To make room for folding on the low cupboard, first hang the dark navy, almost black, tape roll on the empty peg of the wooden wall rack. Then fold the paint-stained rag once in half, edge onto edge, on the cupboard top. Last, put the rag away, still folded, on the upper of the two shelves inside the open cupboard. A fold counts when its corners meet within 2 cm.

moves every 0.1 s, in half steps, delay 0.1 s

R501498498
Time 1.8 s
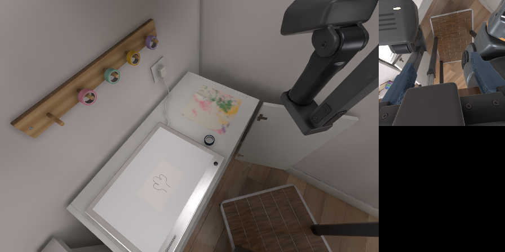C558 R575521311501600500597499522094e610505381

R495498498
R486496498500502500468
R470496499
R452496500500502500500
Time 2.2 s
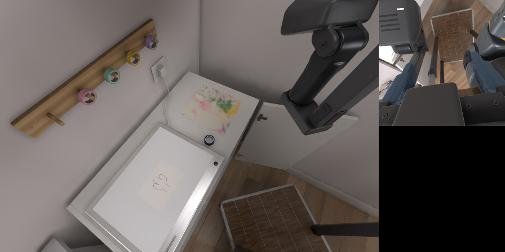C558 R572521312501600500598499521094e609505381

R429494501502504501500e453492492
R411492502502506501500e443490490
R398492502501506503500e438488487
R395494503501508503500e437488484
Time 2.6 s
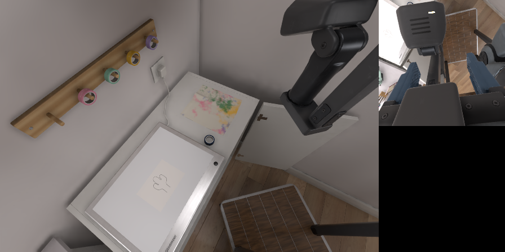C558 R556520312502600500598498518076e600503379

R395498503
R397502504501506503500e432504485
R404512507502506505500e432518491
R414528509503504508500e444528499
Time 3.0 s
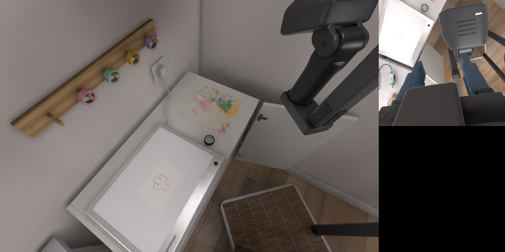C558 R534521314501600500599499514062e586502376

R424548512504502511500
R433564516503500512500
R442576517505500513500
R448586518505500513500
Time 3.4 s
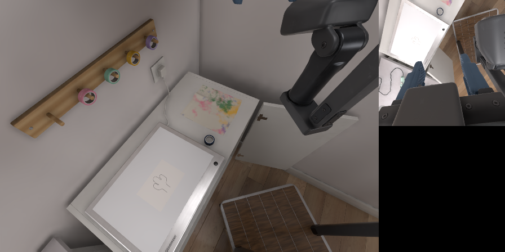C558 R518533317494600502599505513062e576508376

R452590518503500512500
R458592520501502512500
R465594519499506508500
R471598520497510503500
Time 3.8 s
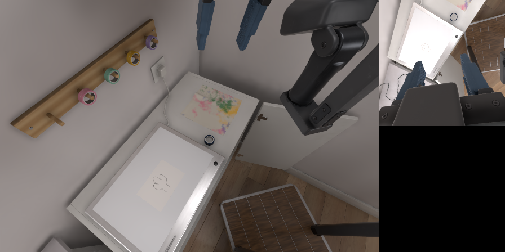C558 R508552322487599505599513512062e573520381

R476598520496512500500
R478598519496512500500
R478598519494514499500
R478600519494514499500
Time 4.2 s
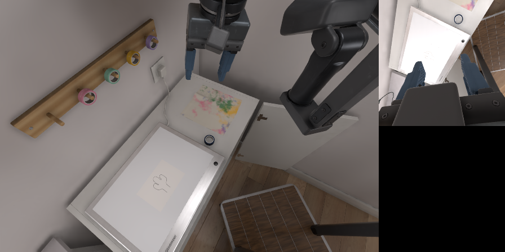C558 R502574326487599502599513503062e572534385

R478600519494514499500e502564510
R480598520494512499500e507564510
R483598519495512498500e506560507
R485598518495514498500
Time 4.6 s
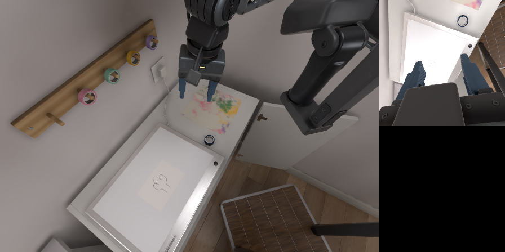C558 R498596330489599498599511492062e573548387

R496596514496514498500
R509594509497512497500e513576501
R523594504500512496500
R535594500502512495500
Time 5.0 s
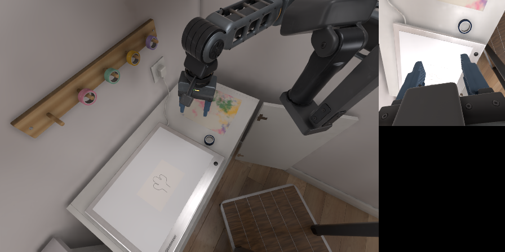C558 R497617333491600496598508482062e574562388

R544590496503512493500
R550586492503510493500
R547576493503510493500e521538498
R537564495503508493500e516530499
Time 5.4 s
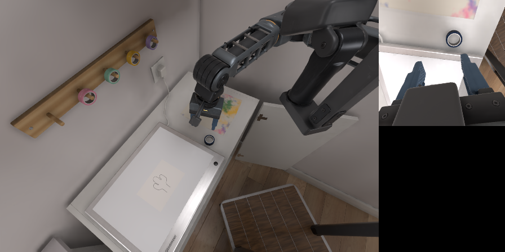C558 R506637332496600499597503474062e579575387

R528544497502506495500e512522499
R520528496e508518497
R511514496502502501500e505510498
R505504498e503504499
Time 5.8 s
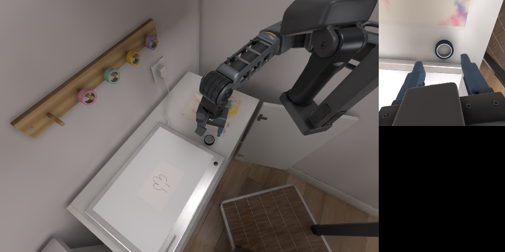C558 R511646332499600500596501471062e581580387

Re500498500
hold
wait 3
R501494498
hold
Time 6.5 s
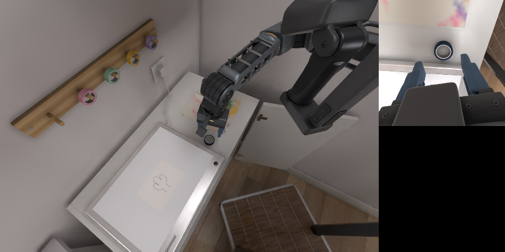C558 R512647332499600501595501470062e582581387

R503494499
hold
hold
R502508496
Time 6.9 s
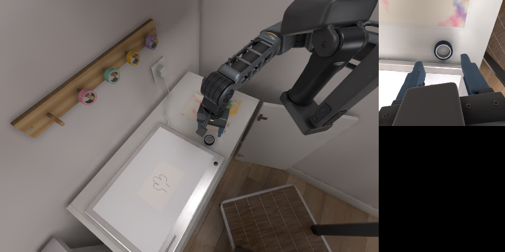C558 R512646332499600501595501470062e582580387

R502520496501500498500
R503538497499500497500
R503550497
R503552497e505526494
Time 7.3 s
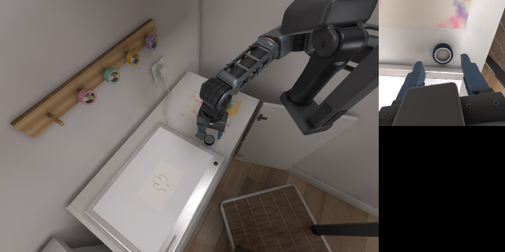C558 R512652332500600500595500470062e582583386

R503544499
R503534499500500500500
R503526499
R501518498
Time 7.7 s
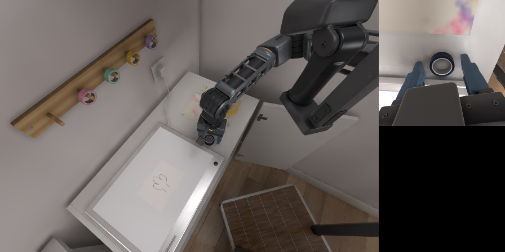C558 R512662332501600500595499470062e583588385

R501510498
R501504498
hold
R503498499500500500473
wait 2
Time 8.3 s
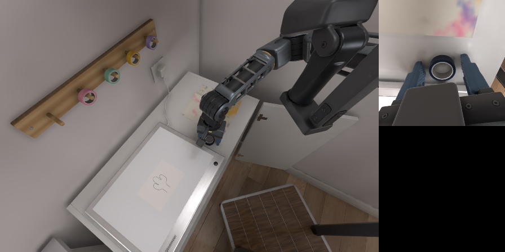C558 R512664332500600500595499470062e583590384

hold
hold
R501498498
hold
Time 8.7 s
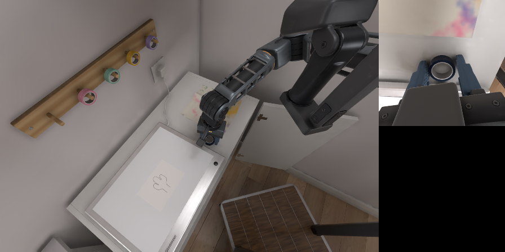C558 R512664332501600500595499470043e583590384

hold
hold
R501490498500500500493
R501480498
R501464498e497478507
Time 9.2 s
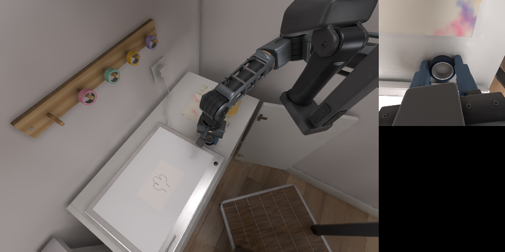C558 R512663332501600500595499470041e583590384

R501452498
R501446498
R501448498500500500504
R501458498
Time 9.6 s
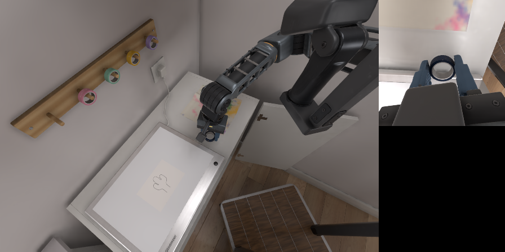C558 R512654331500600500595500470041e582586385

R501472498
hold
R503494499
hold
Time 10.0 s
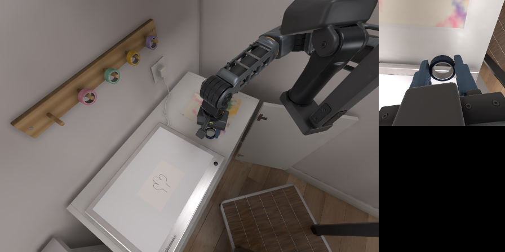C558 R512649331501600500595499470041e582583386

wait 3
R501494498e497490501
R501484498e497480501
R501470498e499470502
R501456498e500464500
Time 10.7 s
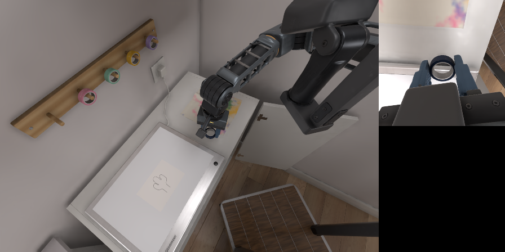C558 R512648332501600500595499470041e582581386

R501446498e500456500
R503444499e500452500
R503450499e500454500
R501456498e500458500
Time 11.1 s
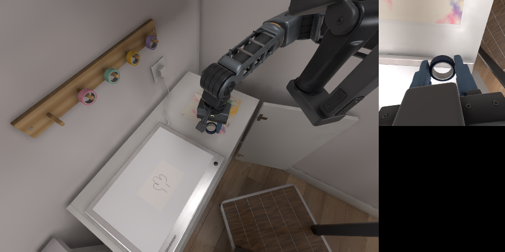C558 R512638331501600500595499470041e582572387

R501456498e500460500
R501456498e500460500
R503456499e500460500
R503460499e500462500
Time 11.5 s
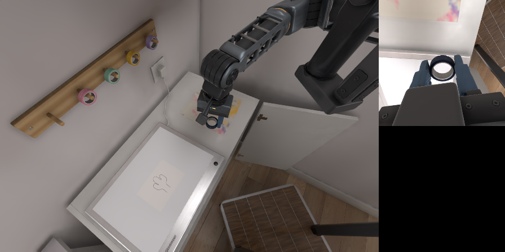C558 R512629331501600500595499470041e582563387

R501462498e500464500
R501460498e500464500
R501460498e500464500
R503464499e501466498
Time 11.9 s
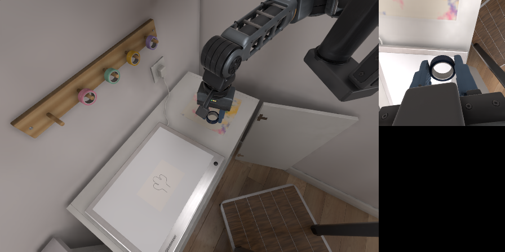C558 R512621331501600500595499470041e582555387

R503474499e501470498
hold
R501496498
hold
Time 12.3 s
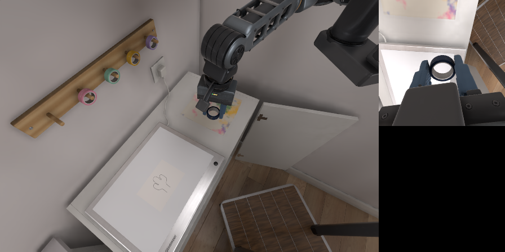C558 R512616332501600500595499470041e582549387

hold
hold
R500496496501500503500
R496496494501498507500
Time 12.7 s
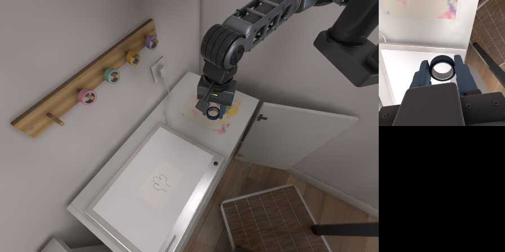C558 R512616331500600500595500470041e582549387

R491496487500496515500
R486496483501496522500
R481496478503494528500
R476494476503494532500
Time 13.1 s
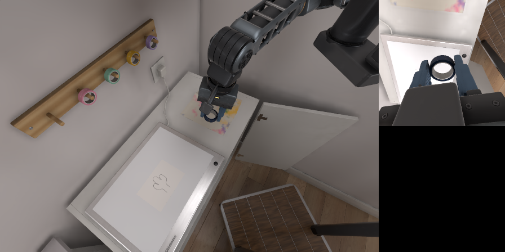C558 R509616329488599500595512473041e584551386

R474492471501492536500e525522498
R475492469501492538500
R474492471501492538500e534546489
R474492471501492538500e544576476
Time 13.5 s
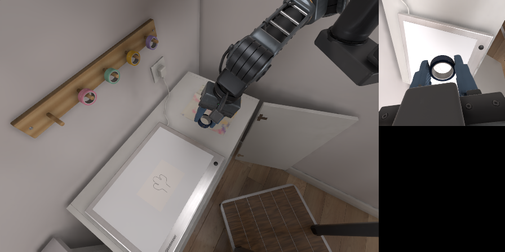C558 R504616323463593500591536478041e588556386

R476490471502492538500e545574474
R476490470502492538500e546576466
R476490470503492537500e549582459
R475490469503492537500
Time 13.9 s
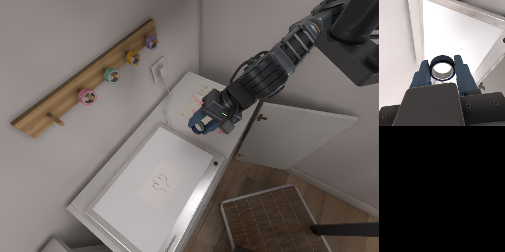C558 R498614317439579498579560484041e597571380

R476490470502492538500
R476490470501492538500
R477488468501492538500
R477488468502492538500e536542464
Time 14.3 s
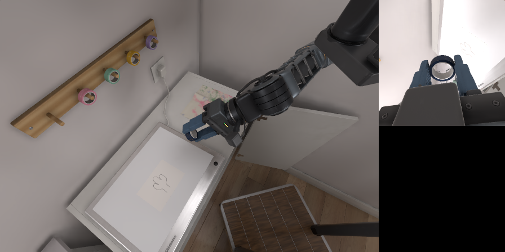C558 R492612311420560495560579489041e606585372

R479488469502492538500
R479488469501492536500
R480488471501492536500
R482488472501492536500
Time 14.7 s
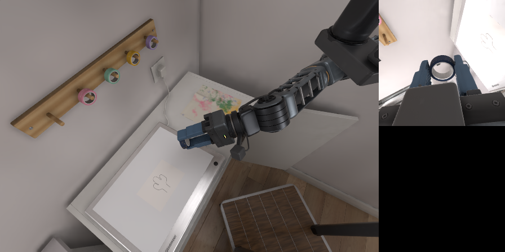C558 R487610305407537491537592492041e613594363

R486490474501492531500
R488492477502494525500
R492492483501496516500
R496494489500498509500
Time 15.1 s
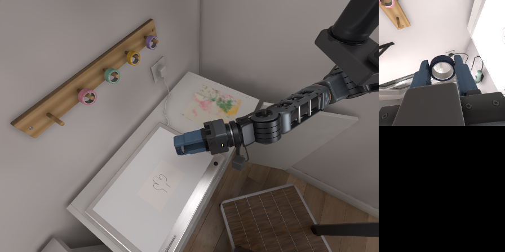C558 R484609300402517487517598495041e619604352

R498496495
R500498496499500502500
R501498498
hold
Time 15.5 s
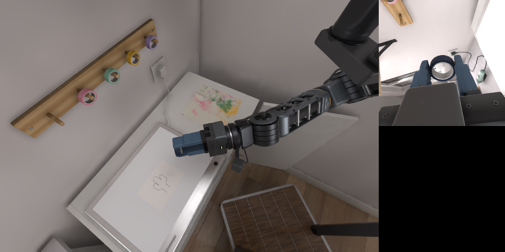C558 R483609299402514486515599494041e620606349

R500496500
R495492498502502501500
R487488499506504501500
R475482497509508500500e466510493
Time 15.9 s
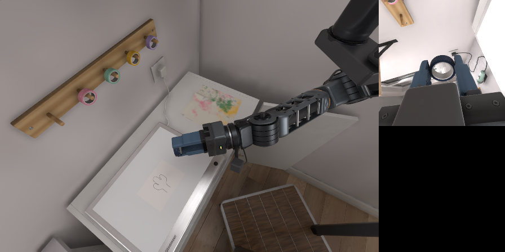C558 R482608299402514487514599495041e620606348

R460474495513514501500e451516482
R446464493516518503500
R436456495521522503500
R430456495523524504500
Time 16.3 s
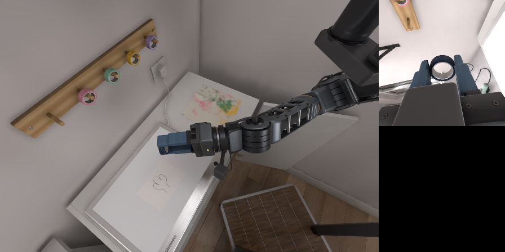C558 R473602299401513498513599504041e610609344

R429456496523526504500e420532415
R437462498519524502500e431528409
R448470498515522500500e443522413
R453474501513522499500
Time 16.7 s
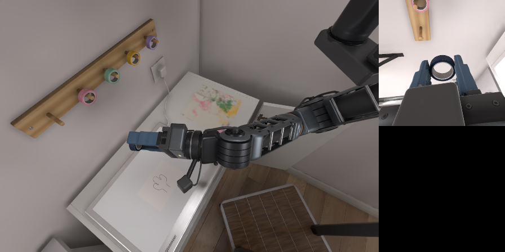C558 R458594299402511517514598516041e593615328

R451474502513522501500
R445470501514524502500
R440466501514526502500
R438464501514526502500
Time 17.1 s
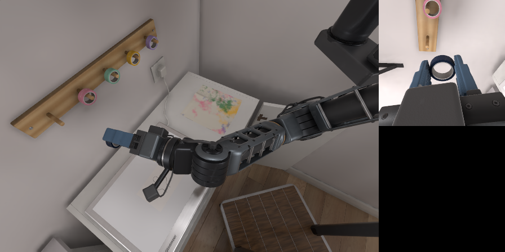C558 R446590299407509535518596523041e578614321

R445466501514524502500
R453470501513522501500e418456496
R467476500508516501500e440464497
R478482499506510501500
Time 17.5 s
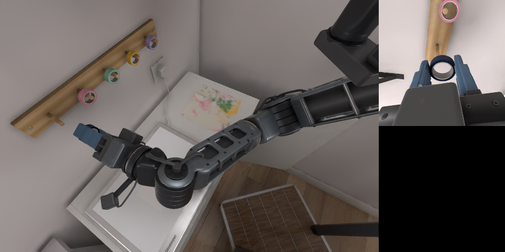C558 R435584300414504551522593529041e558605321

R490488498
hold
hold
hold
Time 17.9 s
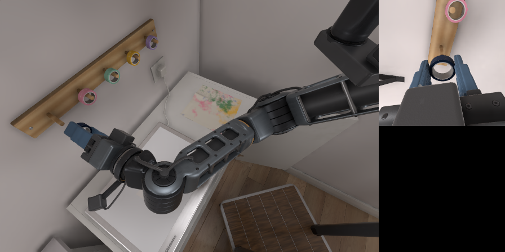C558 R432583300415503553522593530041e553601320

R503496497
hold
R505498498
hold
R503496497
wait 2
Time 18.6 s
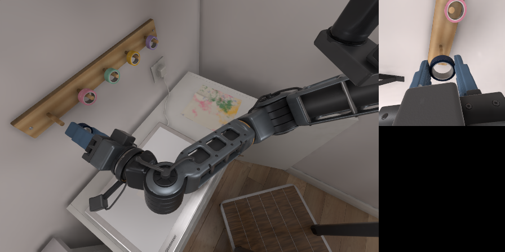C558 R433583300415503553522593530041e553602320

R496496500
R488496503
R477498507
R471498511
